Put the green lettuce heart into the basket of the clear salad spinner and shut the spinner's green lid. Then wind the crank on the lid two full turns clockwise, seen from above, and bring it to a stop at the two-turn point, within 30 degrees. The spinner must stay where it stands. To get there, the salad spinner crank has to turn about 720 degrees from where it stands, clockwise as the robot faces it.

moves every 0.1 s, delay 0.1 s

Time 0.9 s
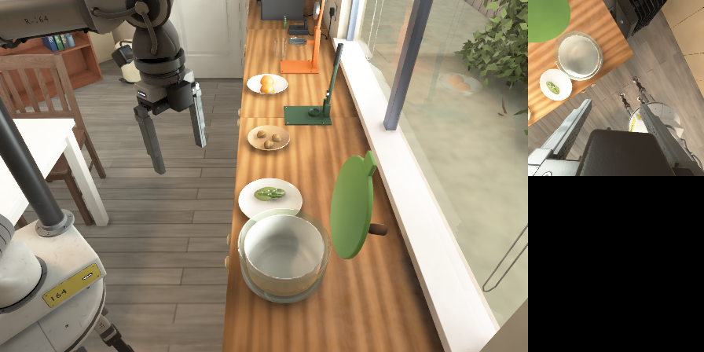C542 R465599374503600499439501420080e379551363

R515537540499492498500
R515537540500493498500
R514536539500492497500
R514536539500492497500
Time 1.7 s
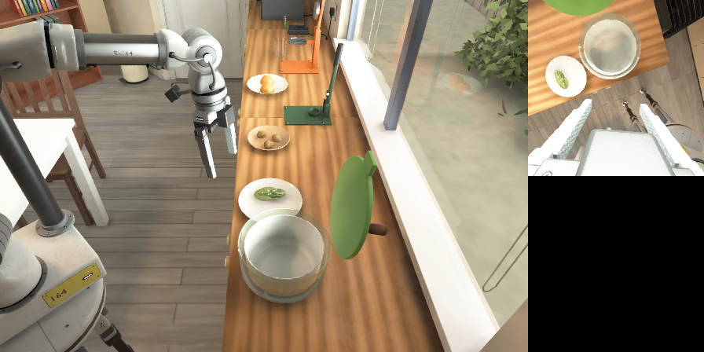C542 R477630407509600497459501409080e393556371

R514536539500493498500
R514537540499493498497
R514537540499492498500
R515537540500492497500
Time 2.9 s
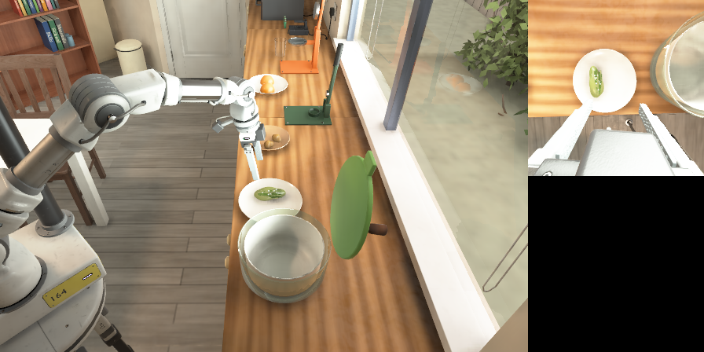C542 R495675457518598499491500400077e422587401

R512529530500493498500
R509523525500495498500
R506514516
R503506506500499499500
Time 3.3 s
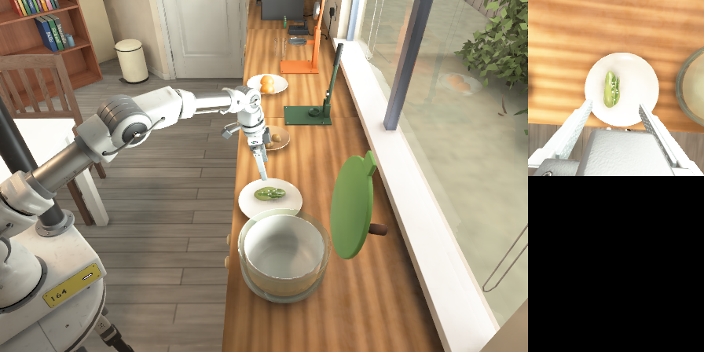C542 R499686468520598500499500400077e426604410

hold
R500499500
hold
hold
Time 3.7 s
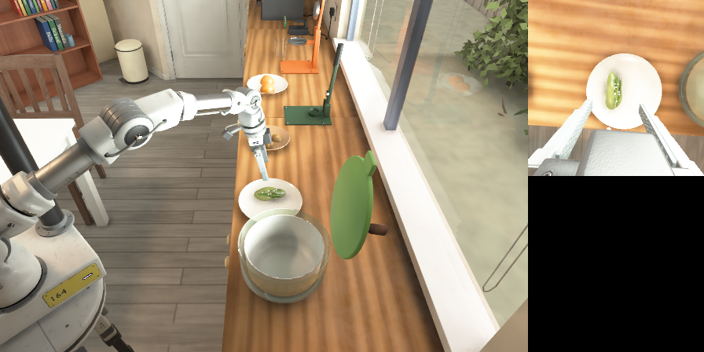C542 R500687470521598500500500400077e427606412

R501509501500500500503
R502520501500500500496
R503533502500500500496
R504540502500501500500
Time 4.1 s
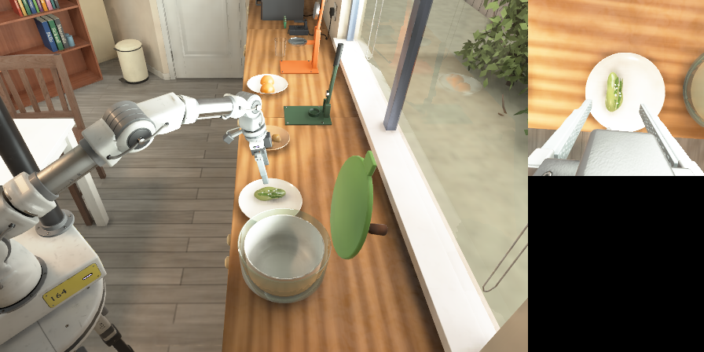C542 R500691470521598500500500400079e427608412

R504541502500501500497
R503537502
R502530501
R501526500
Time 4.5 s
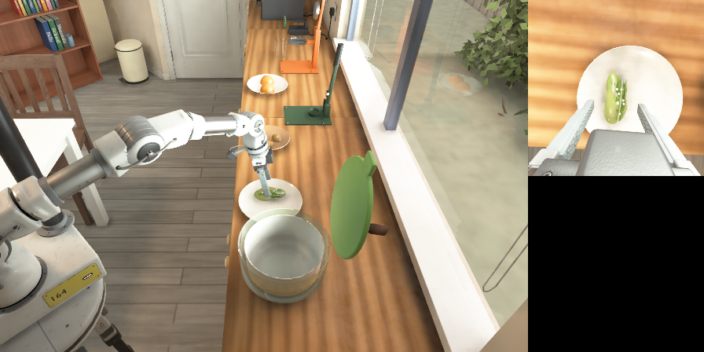C542 R502709471521598499499500400072e429619415

R501522500
R501518500
R501510500
R501503500
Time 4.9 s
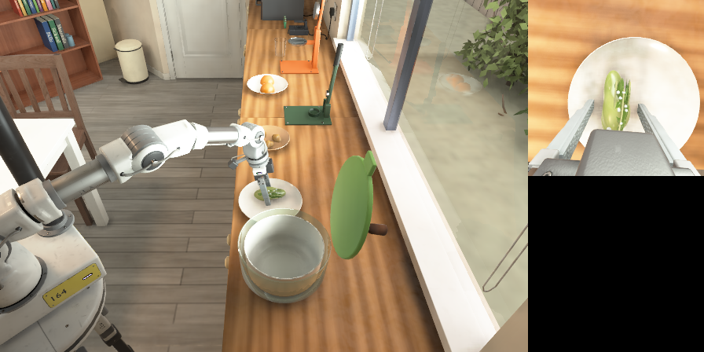C542 R502717471521598499499500400072e430626416

R500501500500500500496
R500501500
R500501500500500500496
hold
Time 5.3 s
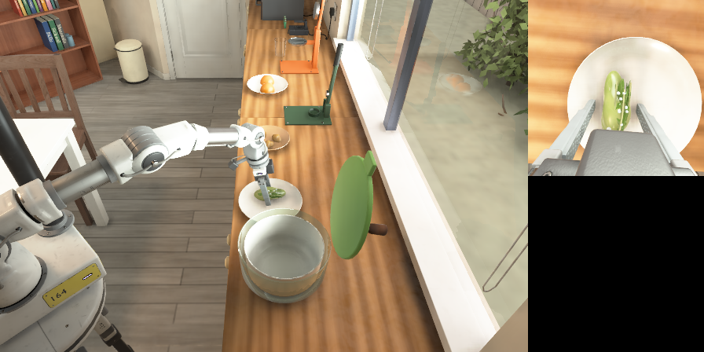C542 R502717471521598500499500400068e430626416

R500501500500500500496
hold
R500501500500500500496
hold
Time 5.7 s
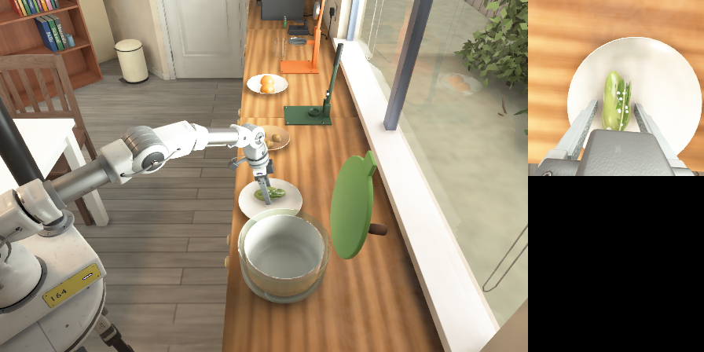C542 R502717471521598500499500400061e430626416

R500501500500500500496
hold
R500501500500500500496
hold
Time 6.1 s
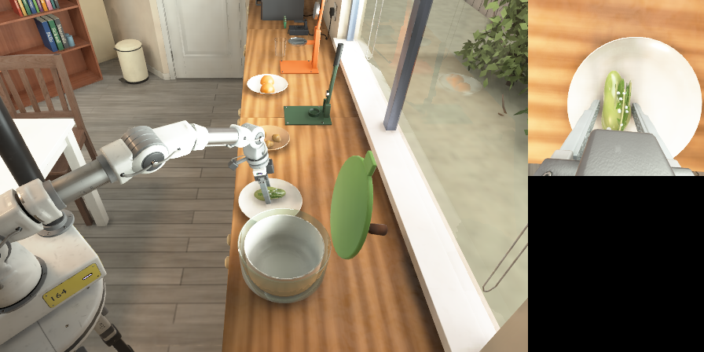C542 R502717471521598500499500400050e430626416

R500501500500500500496
hold
R500501500500500500496
hold
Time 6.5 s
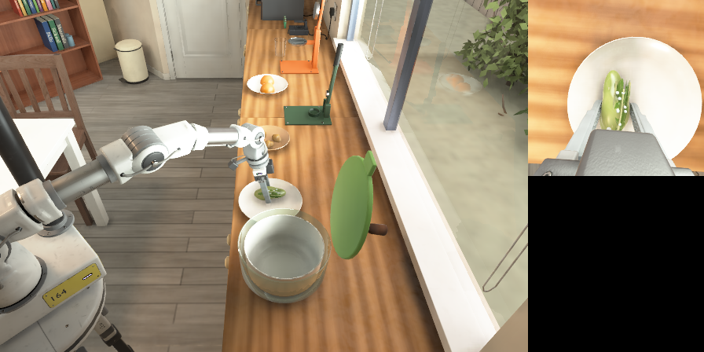C542 R502717471521598500499500400046e430626416

R500501500500500500496
R500501500500500500506
hold
R500501500500500500506
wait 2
R500491499
R501479497
R502463496
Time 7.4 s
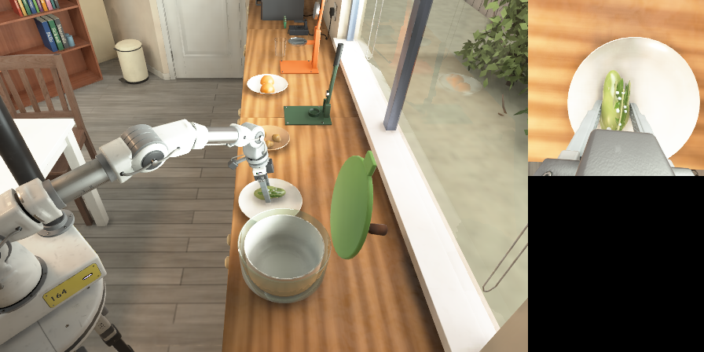C542 R502715471521598500499500400044e430625416

R501455494
R501451488
R502453480
R503459470
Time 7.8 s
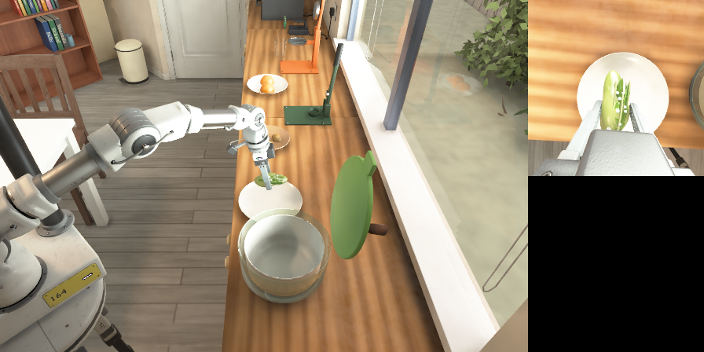C542 R503700468521598500499500400044e429612412

R504467462
R505474454
R505479451
R505483452500499501500
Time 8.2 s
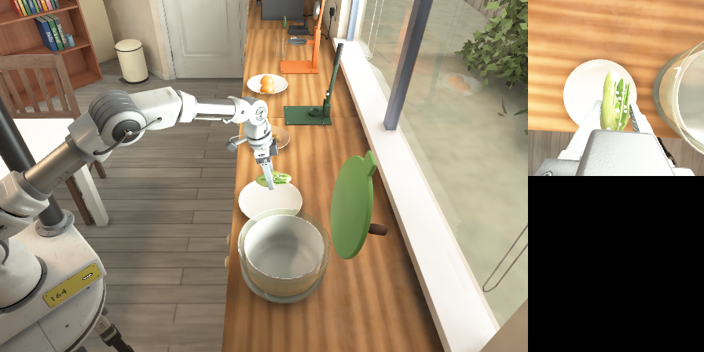C542 R505684450521598500499500400044e428596401

R505485456
R505488464
R503491474
R501495487
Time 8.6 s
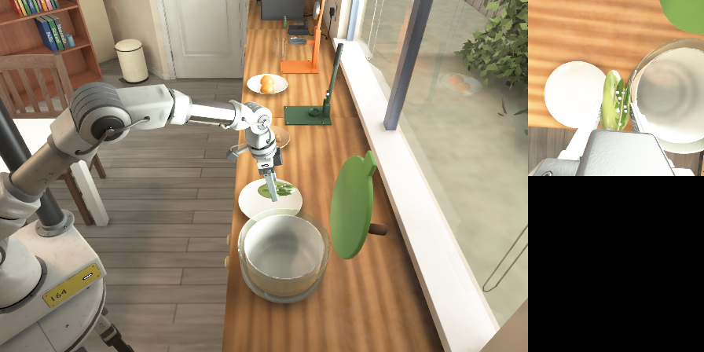C542 R506678433521598501500501400044e427586390

hold
hold
hold
R500500500
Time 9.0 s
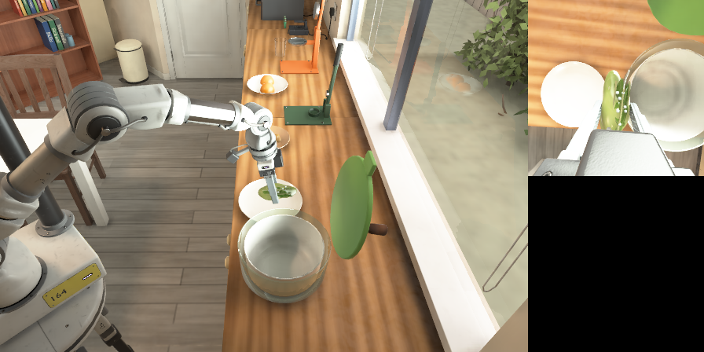C542 R507677431521598500500500400044e426584388

R500500498
R501500489
R503500478
R505500465
R506501456
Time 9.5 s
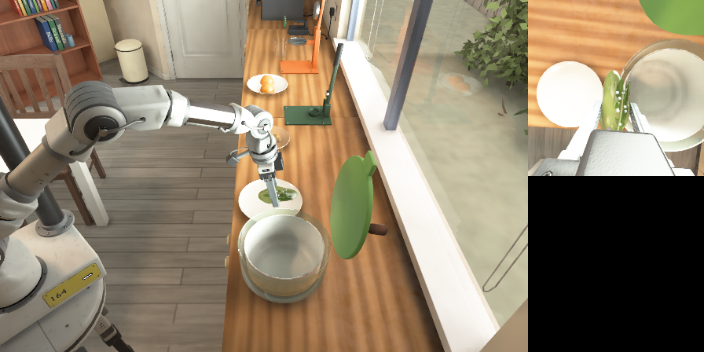C542 R507677428521598500500500400044e426583385

R507504450
R507508450
R505521457
R504533468
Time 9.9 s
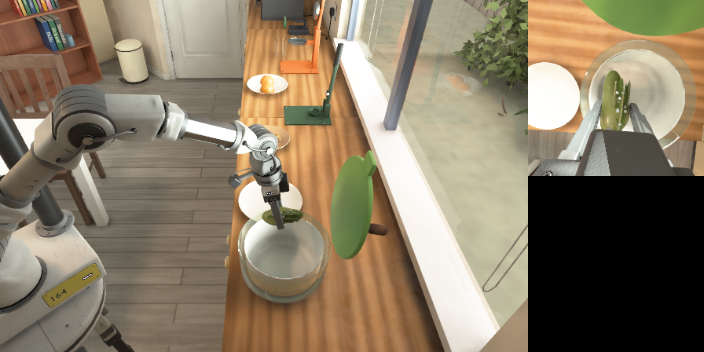C542 R510679408521598500500500400044e427580375

R502543482
R501546493
R500546499
R500542500
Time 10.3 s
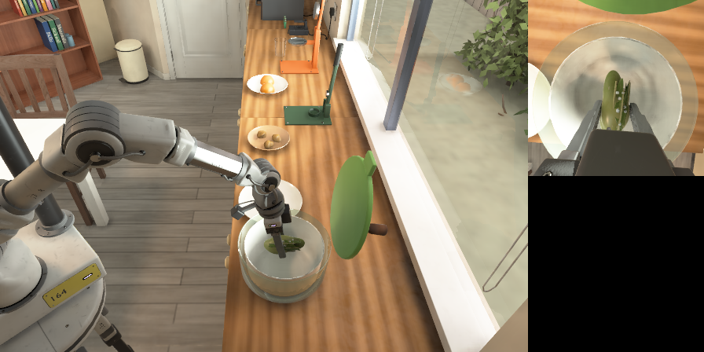C542 R511693399520598500500500400044e432586372

R500535500
R500526500
R500520500
R500517500500500500522
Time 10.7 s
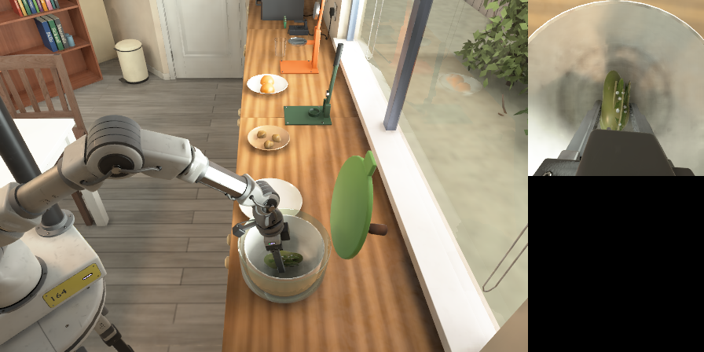C542 R511709399520598500500500400044e437593374

R500510500
hold
R500500500
hold
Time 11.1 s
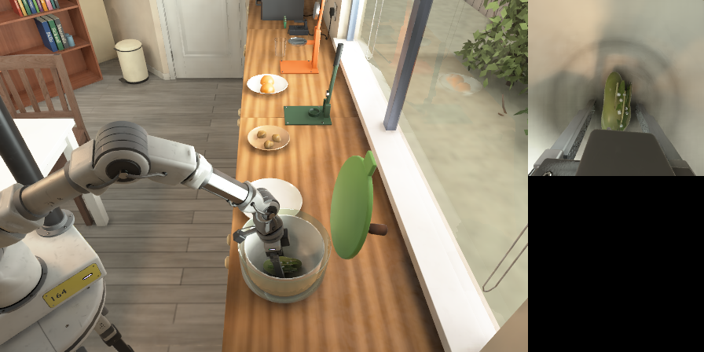C542 R511715398520598500500500400066e438596375

hold
hold
R500490500
R500478500
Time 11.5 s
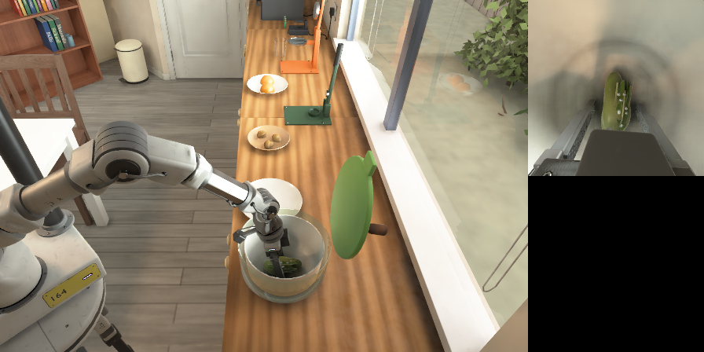C542 R511715398520598500500500400066e438596375

R500464500
R500456500
R501450500
R501447500500500499500
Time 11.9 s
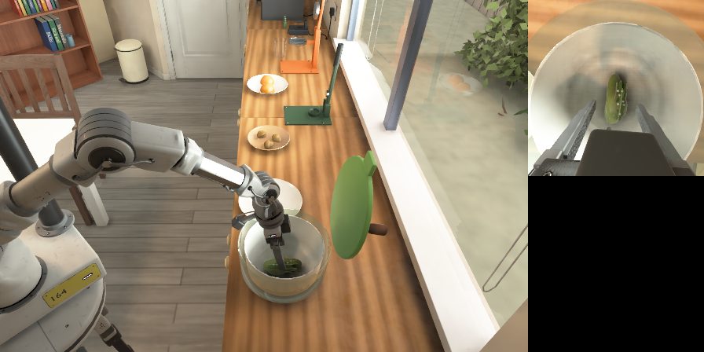C542 R511699399521598500500500400066e434589373

R503448500500500498500
R507447500500500497504
R513448500500500495500
R517450500500500492500
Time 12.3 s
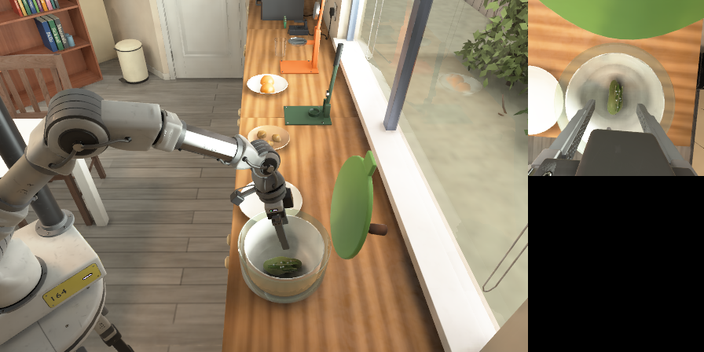C542 R512680399523597500500500400069e426579371

R521451500500500490500
R524452500499500489500
R526451500499500488500
R526452500500500488500
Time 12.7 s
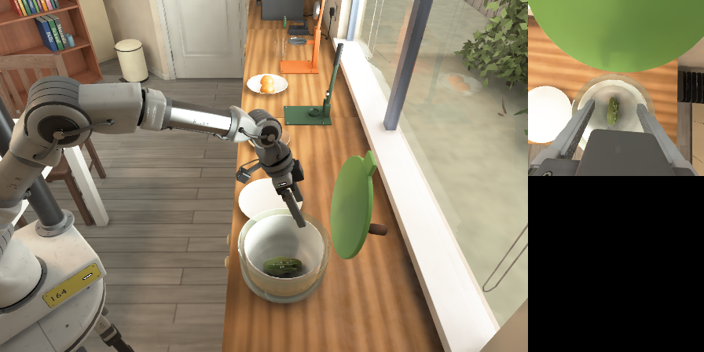C542 R521659398536593500500500400070e421574371

R526451500501500488504
R526452500500500488500
R526450500500500487500
R525451500500500488500
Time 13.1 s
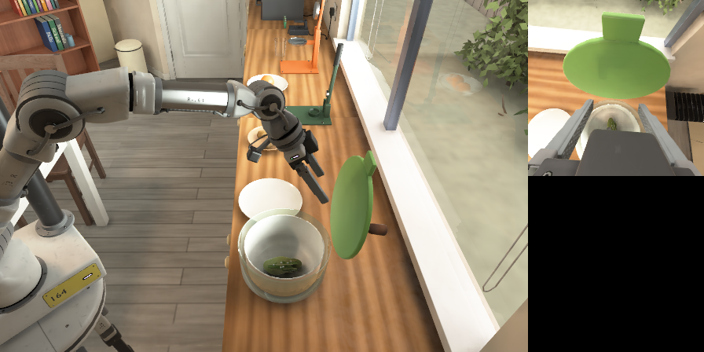C542 R533636399553585500500500400074e419571371

R524453500500500488500
R523457500500500489500
R518464501500500491500
R513475500500500494500
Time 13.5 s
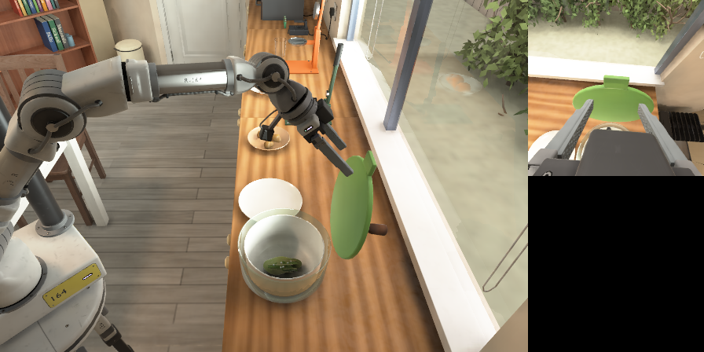C542 R542617398566575500500500400074e419572372

R507487500500500496500
hold
R500499500
hold
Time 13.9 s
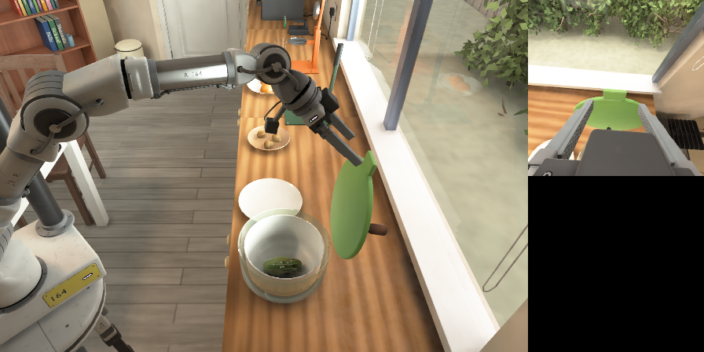C542 R545612398569572500500500400074e419572373

R501501500500500500496
R508507501
R516513502500499500496
R522519502
R522521501
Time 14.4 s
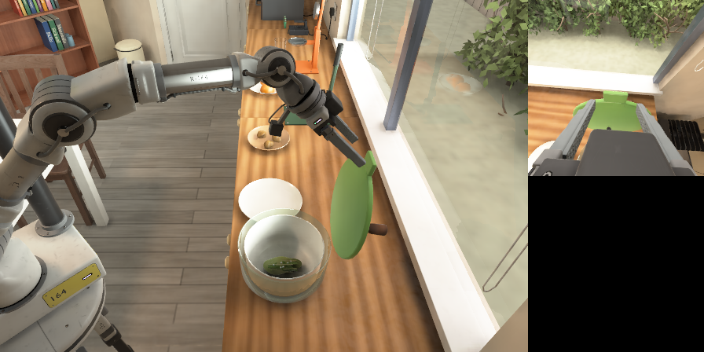C542 R548615399569572500501500400068e423575374

R519519501
R516516501
R509508500
hold
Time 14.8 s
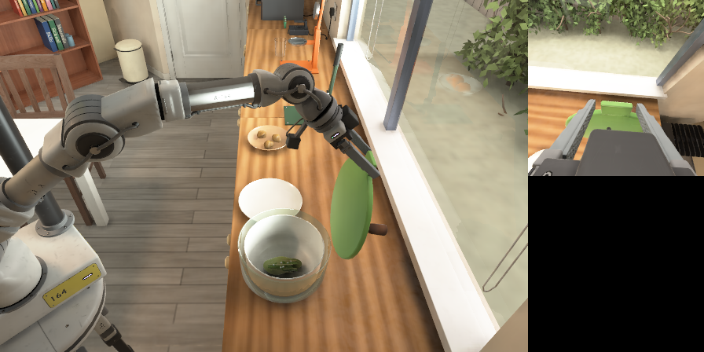C542 R556622399569572501501500400068e430585375

hold
R500500500500500500480
hold
R500500500
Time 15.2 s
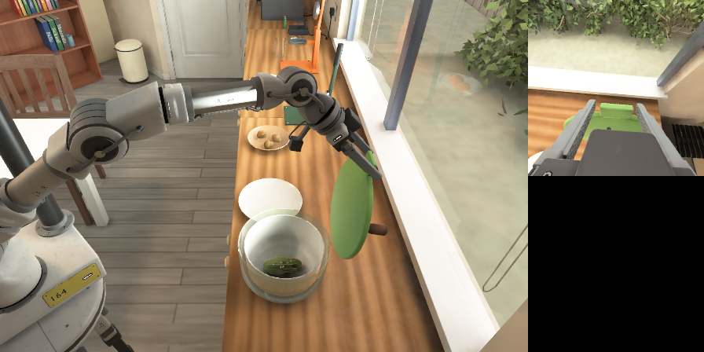C542 R557623399569572501501500400061e431586375

hold
R499500500500500500497
R499500500500500500497
R499500500500500500497
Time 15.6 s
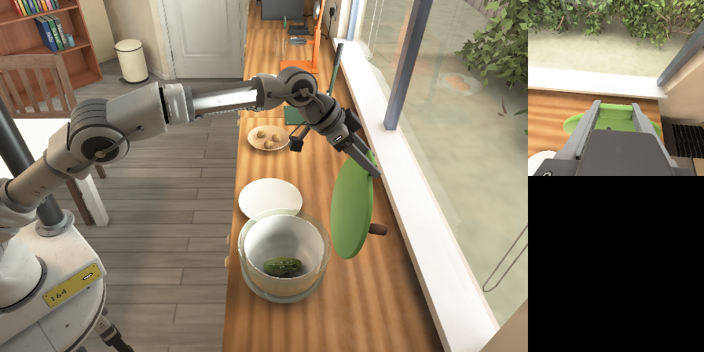C542 R557623399569572501501500400050e431586375

R500500500
hold
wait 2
Re501500495
Re503501492
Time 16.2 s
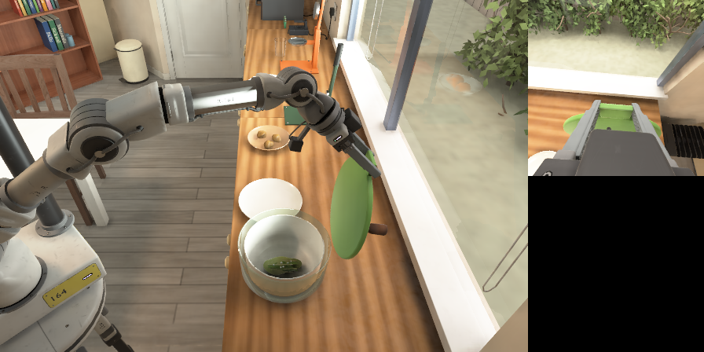C542 R557623399569572501501500400050e431585375

Re503502490
R500500500500500500506e503503490
Re504504490
Re504504490
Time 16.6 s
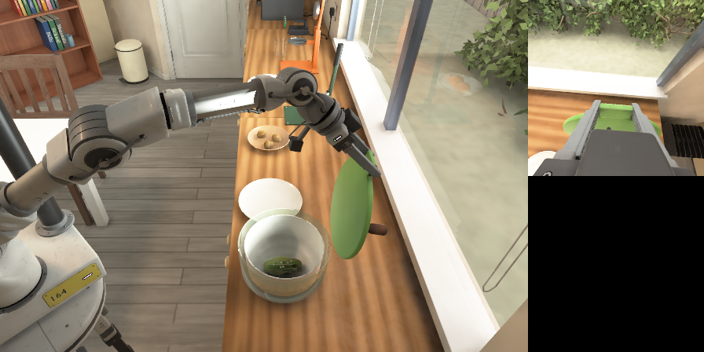C542 R557623399569572500501500400050e432586372

R496499500
R489498500
R479497500e484478488
R469497500
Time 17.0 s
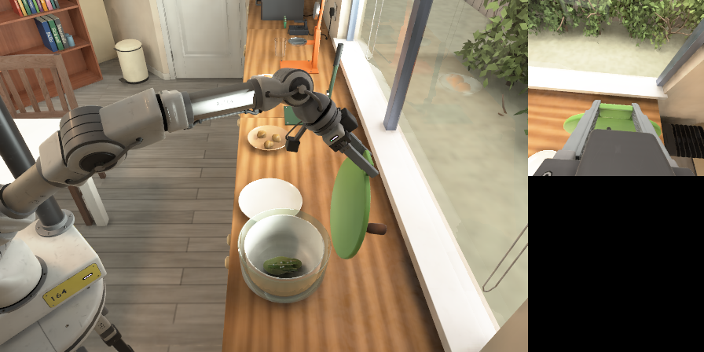C542 R554623399570571501501500400050e431584368

R461499500500500502500
R454502500
R452505500500500503500
R452509500
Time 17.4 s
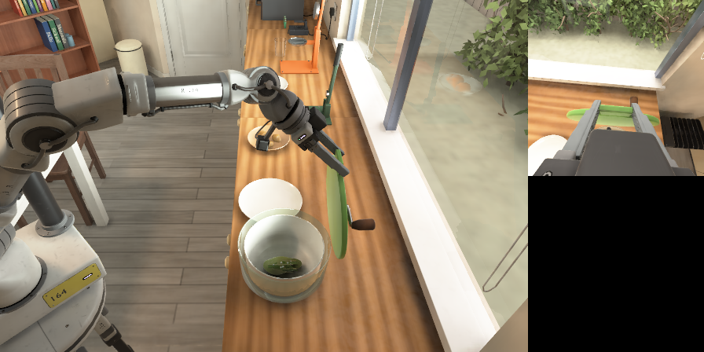C542 R541622399570571501501500400050e419571363

R453512499500500503500
R454516500
R455519499
R457522500500500503500
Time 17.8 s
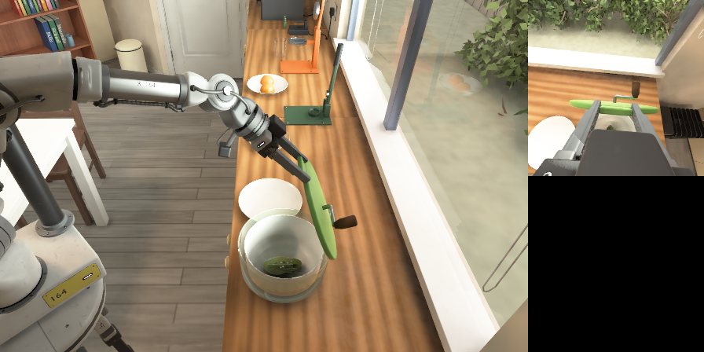C542 R519628399569572501501500400050e403560362

R459525499
R461528500
R463531499500500502500
R466534500
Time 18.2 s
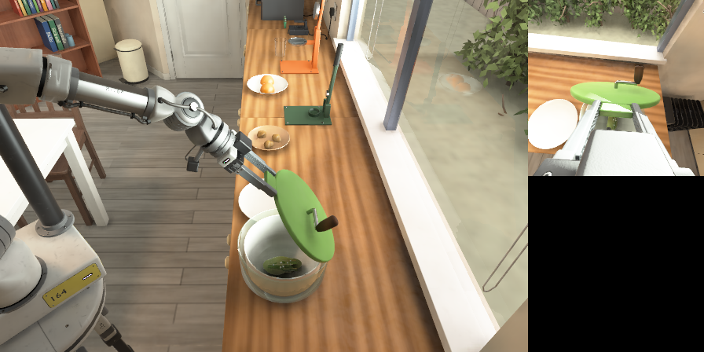C542 R502638399568573501502500400050e391555363

R469536500500501502500
R470539500500501503508
R474541500
R477543499500500502506
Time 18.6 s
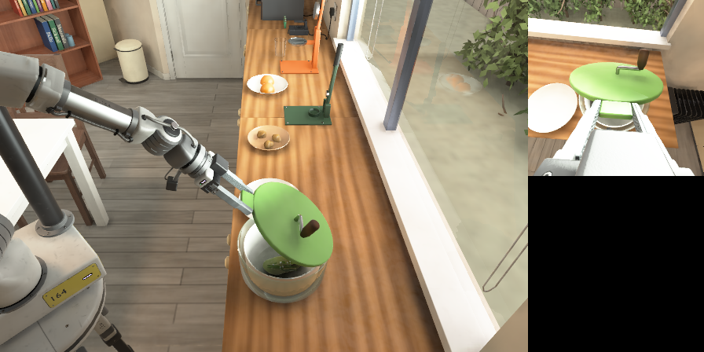C542 R489653398567575501501500400050e387553366

R480544499
R483546499500500502500e525510504
R487545500500500502508
R491541500500500502506
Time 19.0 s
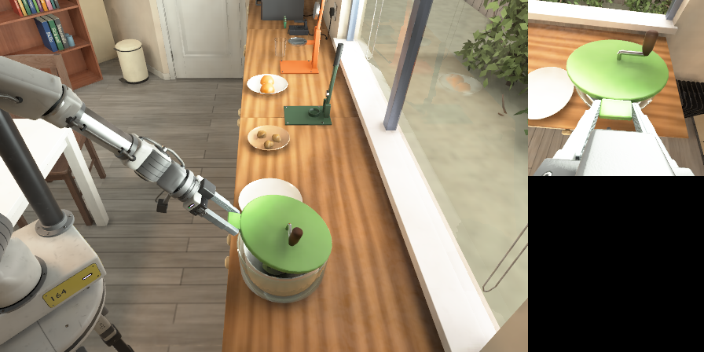C542 R482671398566575501501500400050e393556370

R494535500500500502508
R497528500500500502506
R498521499
R499515499
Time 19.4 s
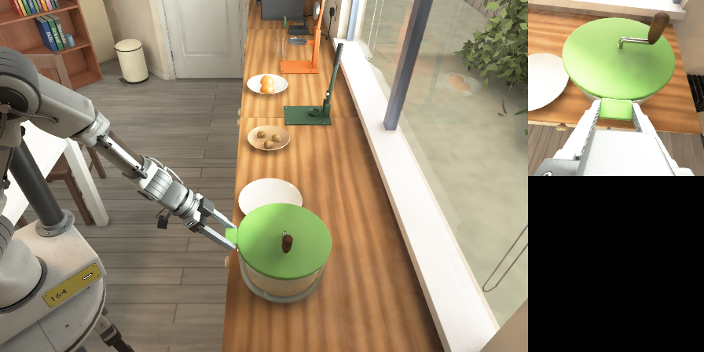C542 R480685398565576501501500400050e405562369

R499509499500500501518
R499505500
hold
hold
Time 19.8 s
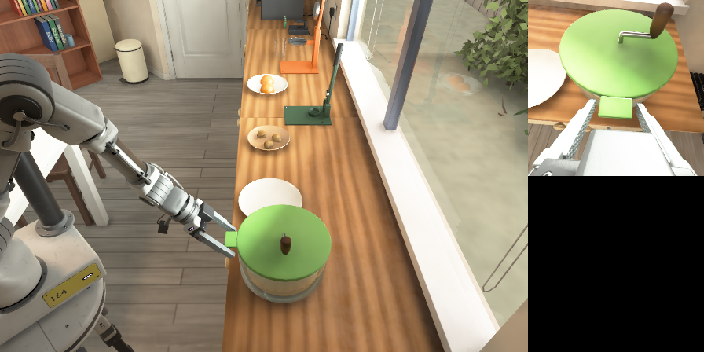C542 R479688398564576501501500400068e410564369

hold
hold
R500488500
R501477499499499501500
R502475499498496502500
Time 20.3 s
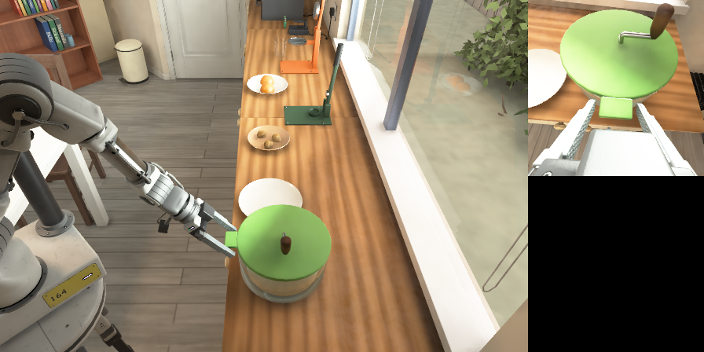C542 R479688398564577501501500400068e408563369

R505480498497492503500e478489504
R506483497496491504500e480491507
R505482498496490504500
R505483499496490504500
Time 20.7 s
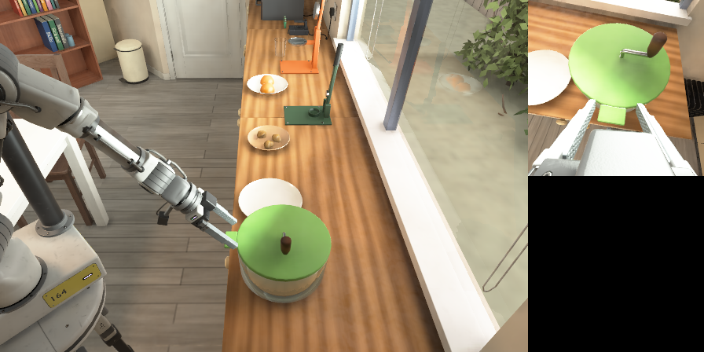C542 R481677398561579503510496401068e398558371

R507485498495490504500e493496492
R507489498495490504500
R507490497495489504500
R507491498495488505500
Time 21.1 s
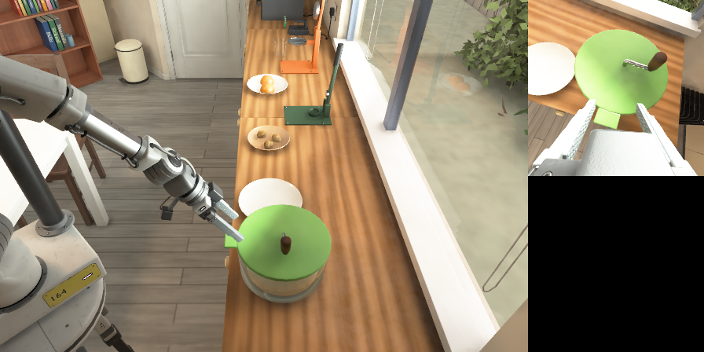C542 R483672397556582506523491403068e395556368

R507491498495488505500
R506491497495489505500
R506491498495489504496
R512490495493482507500
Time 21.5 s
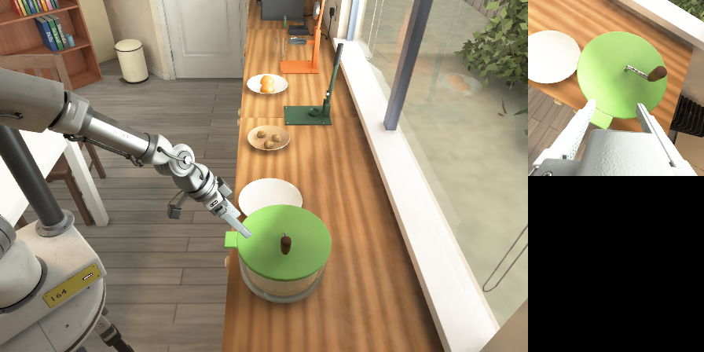C542 R486668396550586509539487409068e398557358

R519489492489473511500
R525489488487467513494
R529492487486463515500
R532497485484460516494
